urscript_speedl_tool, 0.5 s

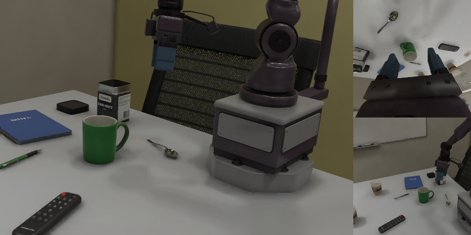R -14 241 1125, -7 99 -15, 14 -14 -98, 67. Camera 479, 2 31 95, 100 -7 0

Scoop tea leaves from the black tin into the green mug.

speedl(in_tool([0.051, -0.105, 0.071, -0.20, -0.03, -0.99]), a=5)
rq_move(97)
